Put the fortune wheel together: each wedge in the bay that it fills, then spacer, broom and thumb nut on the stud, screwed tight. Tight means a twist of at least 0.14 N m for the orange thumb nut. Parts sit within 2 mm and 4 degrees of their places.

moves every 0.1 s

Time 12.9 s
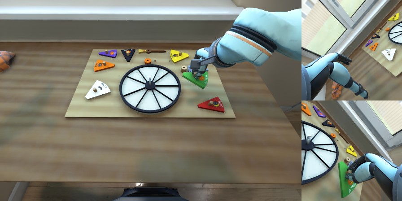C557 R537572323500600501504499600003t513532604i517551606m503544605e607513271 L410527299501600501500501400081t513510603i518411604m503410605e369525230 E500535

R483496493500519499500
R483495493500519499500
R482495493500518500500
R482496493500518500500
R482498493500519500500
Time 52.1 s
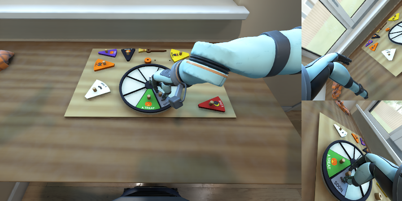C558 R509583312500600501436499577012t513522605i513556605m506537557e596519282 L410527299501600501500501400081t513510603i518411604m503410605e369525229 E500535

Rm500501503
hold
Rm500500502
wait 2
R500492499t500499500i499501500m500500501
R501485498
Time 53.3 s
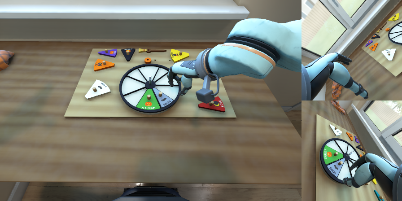C558 R523573309499600501440499580016t512519605i512559605m506536562e607515272 L410527299501600501500501400081t513510603i518411604m503410605e369525229 E500535

R548495492500507500500
R547499491500507500500
R546503491500506499500
R541509493499504499500
R533514495499503499500
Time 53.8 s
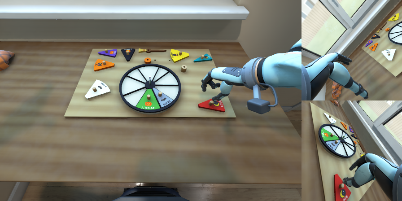C557 R547575305499600501449499586016t512519605i512559605m506536562e623518251 L410527299501600501500501400081t513510603i518411604m503410605e369525230 E500535

R522518497
R512519499
R505516499500500500500
R501512499
R500508498
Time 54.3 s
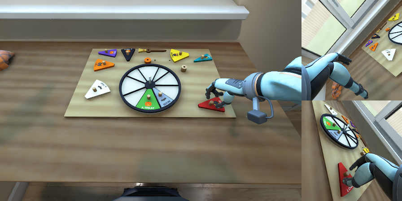C557 R551584305500600501449499586016t512519605i512559605m506536562e626521247 L410527299501600501500501400081t513510603i518411604m503410605e369525230 E500535

R500504498
R500501498
R500500499
R500500499
hold
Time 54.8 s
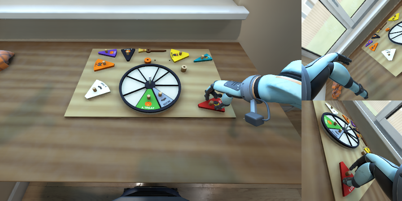C557 R551586305500600501449499586016t512519605i512559605m506536562e626521248 L410527299501600501500501400081t513510603i518411604m503410605e369525230 E500535

hold
R501499499
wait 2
Rt500504500i500497500
Rt500506500i500495500
hold
Rt500505500i500495500
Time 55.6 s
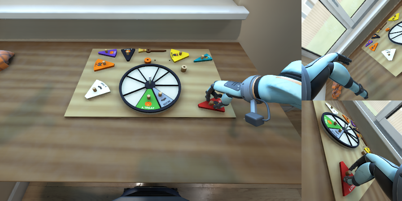C557 R551586304500600501449499586009t513524605i512555605m506536562e626521248 L410527299501600501500501400081t513510603i518411604m503410605e369525230 E500535

Rt500505500i501495500
Rt500505500i501495500
Rt500505500i501495500
Rt500505500i500495500
R500499499t500502499i500498499
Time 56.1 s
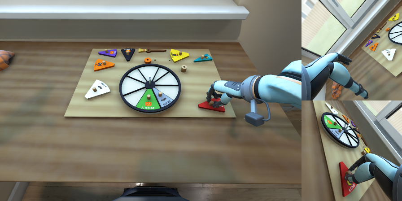C557 R551586305500600501449499586002t512529605i513550606m506536562e626521248 L410527299501600501500501400081t513510603i518411604m503410605e369525230 E500535

Rt501506498i501494498m500500499
Rt501507497i501493497m500500497
R500498499t501508498i501492498
R500495499m500500497
R501490499500501500500m500500497
R500485499500502500500
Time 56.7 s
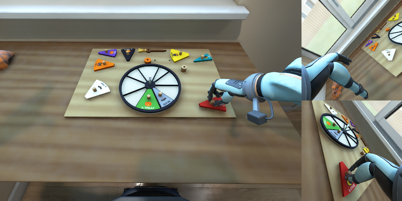C557 R551583304500600501450499587001t513530605i513550606m506537558e626521247 L410527299501600501500501400081t513510603i518411604m503410605e369525230 E500535

R498482499500503500500e497492501
R494480500500508500500m500500497
R490480499500513500500
R484483499500516500500
R480486498500518500500
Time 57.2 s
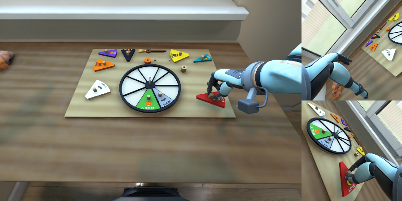C557 R546574305500600501470499595001t513530605i513550606m506537555e622517252 L410527299501600501500501400081t513510603i518411604m503410605e369525230 E500535

R480490497500519500500
R482493498500519500500
R483495498500519500500
R483496498500519500500
R484497499500519499500
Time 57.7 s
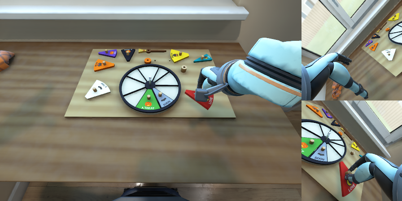C557 R536572304500600500507500600001t513530605i513550606m506537555e610512267 L410527299501600501500501400081t513510603i518411604m503410605e369525230 E500535

R485497499501519499500e466488524
R485497499501519500500
R485497500500519500500
R486498500500519500500
R487499500500519500500
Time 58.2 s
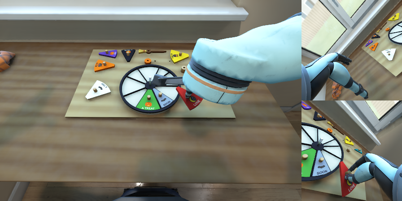C557 R528572305501600501542499591001t513530605i513550606m506537555e592507279 L410528300501600501500501400081t513510603i518411604m503410605e369525230 E500535

R487499500500519500500
R487498499500519500500
R487497500500519500500
R486497502500519500500
R486498502500519500500
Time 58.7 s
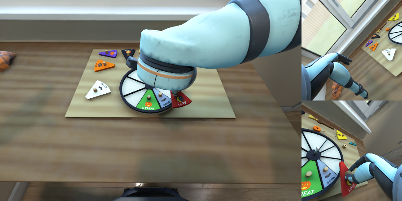C557 R520571306501600500572500569001t513530605i513550606m506537555e575505284 L410527299501600501500501400081t513510603i518411604m503410605e369525230 E500535

R486499502500519500500
R487499502501519500500
R487499502501519500500
R487499502500519501500
R487499501500518501500
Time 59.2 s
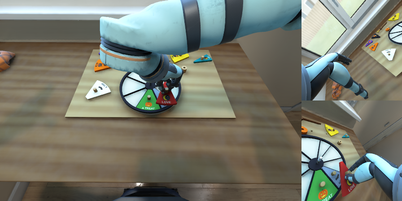C558 R511573306501600499592500539001t513530605i513550606m506537555e561508286 L409529296501600501501501400081t513510603i518411604m503410605e369527226 E500535

R487500501500518500500
R486500501500519500500
R485500502501519500500
R485500503501519500500
R484500504500519501500
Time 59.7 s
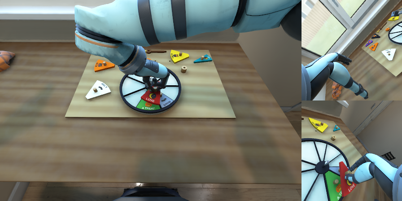C558 R502574307501600499600499503001t513530605i513550606m506537555e548511287 L409529296501600501501501400081t513510603i518411604m503410605e369527226 E500535

R483501505500518501500
R484501505501516500500
R485501504501515500500
R486505503500512501500
R487509503500510501500
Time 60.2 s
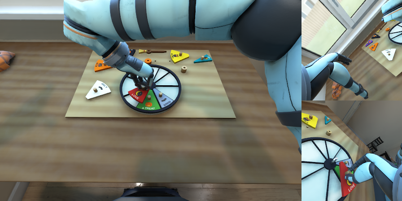C558 R493577310500600499597499475001t513530605i513550606m506537555e536516286 L409529296501600501501501400081t513510603i518411604m503410605e369527226 E500535

R490511503501507500500
R492510503501505500500
R494507501500503501500
R496505500500502501500
R499503499501501500500t500506498i501494498m500501499
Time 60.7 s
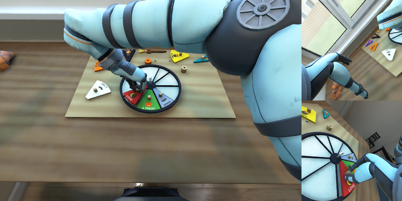C558 R489582312500600499595499467001t513530605i513550606m506537555e530522285 L409529296501600501501501400081t513510603i518411604m503410605e369527226 E500535

R501501499t500504498i501495498m500501500
R502500499m500500501
Rm500500502
R501500499t500505499i501496499
hold
